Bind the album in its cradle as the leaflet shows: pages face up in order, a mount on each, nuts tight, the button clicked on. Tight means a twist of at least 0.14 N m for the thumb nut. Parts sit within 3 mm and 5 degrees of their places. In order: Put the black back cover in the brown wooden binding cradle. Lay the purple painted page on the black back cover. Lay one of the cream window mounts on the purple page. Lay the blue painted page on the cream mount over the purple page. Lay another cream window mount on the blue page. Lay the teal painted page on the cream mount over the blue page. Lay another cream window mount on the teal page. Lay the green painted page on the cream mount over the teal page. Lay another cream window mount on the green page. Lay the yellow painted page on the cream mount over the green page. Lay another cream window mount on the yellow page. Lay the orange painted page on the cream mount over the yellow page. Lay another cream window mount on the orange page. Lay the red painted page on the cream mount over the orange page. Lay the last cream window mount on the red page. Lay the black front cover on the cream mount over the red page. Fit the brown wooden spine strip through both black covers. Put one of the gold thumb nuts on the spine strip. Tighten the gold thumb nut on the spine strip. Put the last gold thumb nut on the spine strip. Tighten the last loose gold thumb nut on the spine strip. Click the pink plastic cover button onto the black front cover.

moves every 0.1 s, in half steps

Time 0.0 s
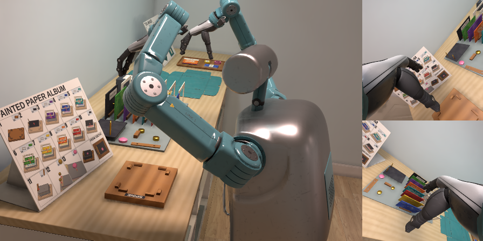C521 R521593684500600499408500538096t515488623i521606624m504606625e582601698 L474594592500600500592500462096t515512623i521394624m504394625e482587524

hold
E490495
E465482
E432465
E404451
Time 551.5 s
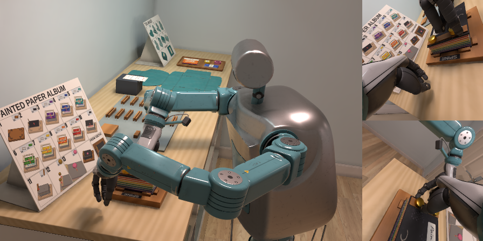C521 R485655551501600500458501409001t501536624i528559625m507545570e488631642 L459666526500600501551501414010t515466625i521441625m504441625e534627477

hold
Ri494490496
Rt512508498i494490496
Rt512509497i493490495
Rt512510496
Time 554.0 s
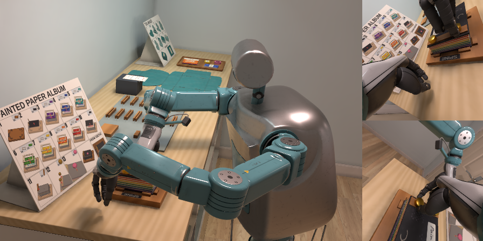C521 R485655551501600500458501409007t508532625i522562625m507545570e488631642 L459666526500600501551501414010t515466625i521441625m504441625e534627477

Rt510512496
Ri497487496
Rt503500500i498500500
Rt501497500i499503500
Rt500496500i500504500
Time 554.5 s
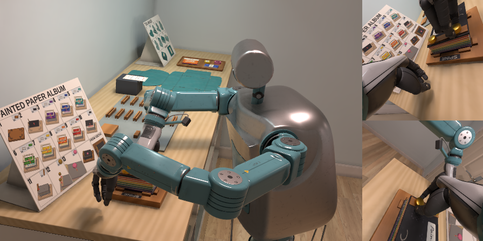C521 R485655551501600500458501409012t515529625i515565625m507545570e488631642 L459666526500600501551501414010t515466625i521441625m504441625e534627477

Rt498497499i503503499
Rt492500500i508501500
Rt487504500i512497500
Rt486507500i512494500
Rt492508499i507492499
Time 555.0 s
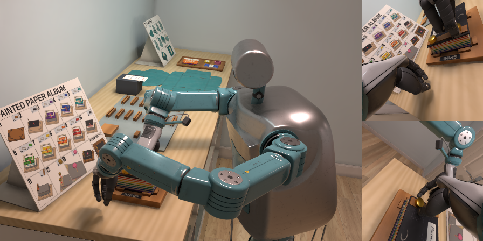C521 R485655551501600500458501409013t505528625i525566625m507545570e488631642 L459666526500600501551501414010t515466625i521441625m504441625e534627477

Rt501510499i500490498
Rt509512498i495488497
Rt510512499i493487497
Rt511508500i495491498
Rt511508499i495491497
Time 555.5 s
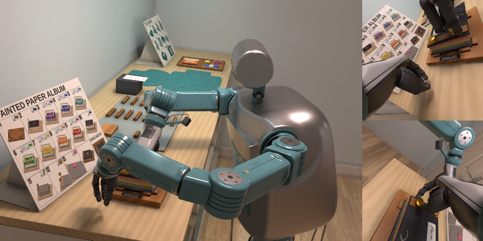C521 R485655551501600500458501409001t502535624i527558625m507545570e488631642 L459666526500600501551501414010t515466625i521441625m504441625e534627477

Rt512508498i495491496
Rt512509497i494491495
Ri494490495
Rt511511496i494490495
Rt511512496i495489496
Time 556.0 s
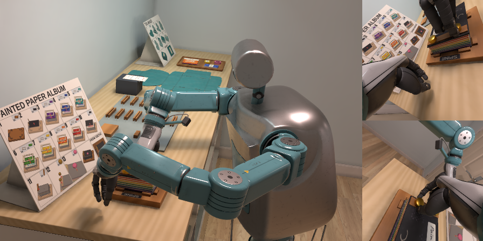C521 R485655551501600500458501409008t509531625i521562625m507545570e488631642 L459666526500600501551501414010t515466625i521441625m504441625e534627477

Rt510513496i496488496
hold
Rt503499499i498502500
Rt501496499i499505500
Rt499496499i500505500
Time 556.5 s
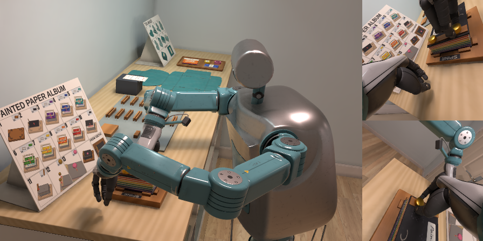C521 R485655551501600500458501409012t515528624i516565625m507545570e488631642 L459666526500600501551501414010t515466625i521441625m504441625e534627477

Rt494499500i505502500
Rt488502500i511498500
Rt486506500i514494500
Rt490508500i510493500
Rt498509500i503492499
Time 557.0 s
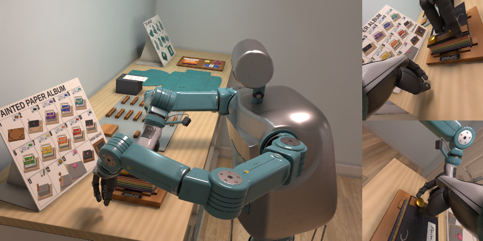C521 R485655551501600500458501409009t501530624i529563625m507545570e488631642 L459666526500600501551501414010t515466625i521441625m504441625e534627477

Rt506512499i496489497
Rt510513498i493487496
Rt511508499i494490497
Ri495491497
Rt511508499i495491497
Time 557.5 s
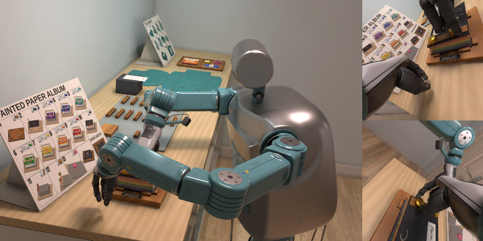C521 R485655551501600500458501409003t503535624i527559625m507545570e488631642 L459666526500600501551501414010t515466625i521441625m504441625e534627477

Rt511509498i494491496
Rt512509497
Rt512510496i494490495
Rt512512496i495489496
Ri496488496
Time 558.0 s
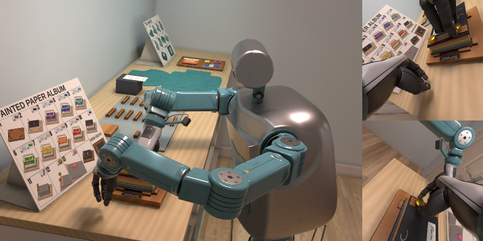C521 R485655551501600500458501409009t510530624i520562625m507545570e488631642 L459666526500600501551501414010t515466625i521441625m504441625e534627477

Rt509514496i498488496
Rt503500500i497501500
Rt502497500i498504500
Rt501496499i499505500
Rt497498499i504503499
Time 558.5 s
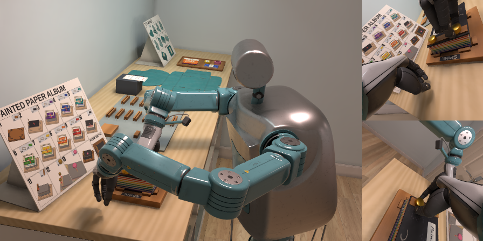C521 R485655551501600500458501409014t515527625i515566625m507545570e488631642 L459666526500600501551501414010t515466625i521441625m504441625e534627477

Rt491501500i509500500
Rt486505500i513495500
Rt487507500i512493500
Rt494508499i506492499
Rt503511499i499490498
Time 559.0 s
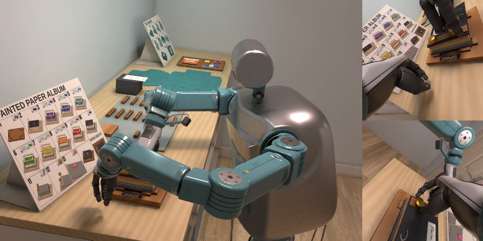C521 R485655551501600500458501409006t500532624i530561625m507545570e488631642 L459666526500600501551501414010t515466625i521441625m504441625e534627477

Rt509513499i494488497
Rt512509500i494490498
Ri494491497
R500502500t511508499
Rt511509498i494491496
